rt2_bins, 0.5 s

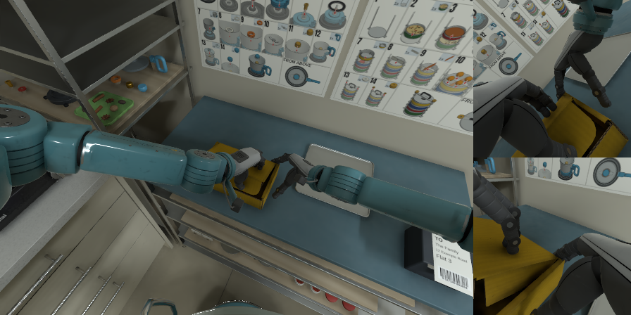R 482 -116 57, 5 59 -81, 100 -9 0, 96, tips 15 -12 123, 21 105 124, 4 106 125. L 458 -38 105, 17 -15 -97, -74 63 -23, 58, tips 16 -8 125, 21 -82 126, 4 -81 125. Base. Head 0 52. Camera 117 0 620, 62 0 -79, 0 -100 0

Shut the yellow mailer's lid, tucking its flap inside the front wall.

0 128 128 128 128 128 128 0 128 128 128 128 128 128 128 128 128 127 128 126 125 125 128 142 127 132 128 128 127 128 128 127 128 128 128 128 128 128
